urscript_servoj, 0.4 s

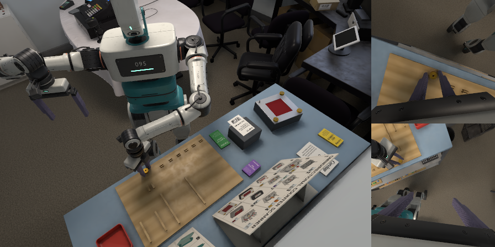R joints 124 68 -89 118 -62 112 -123, 329 -304 306, 0 0 -100, -1 -100 0, 128. L joints 79 2 -90 72 -101 86 130, 470 -48 26, 0 -1 -100, -85 52 0, 34. Torso joints 393. Base. Camera 947 166 930, -63 0 -78, 9 99 -7
servoj([2.1687, 1.1867, -1.5494, 2.0661, -1.0784, 1.9568, -2.1541]) # right
rq_move(0) # right
servoj([1.3711, 0.0295, -1.5626, 1.2638, -1.7598, 1.5079, 2.2629]) # left
rq_move(188) # left
set_torso([0.393])
set_base([0.000, 0.000, 0.0000])

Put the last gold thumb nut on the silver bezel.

servoj([1.3707, 0.0299, -1.5630, 1.2640, -1.7604, 1.5070, 2.2626]) # left
rq_move(234) # left
set_base([0.000, 0.000, -0.0001])
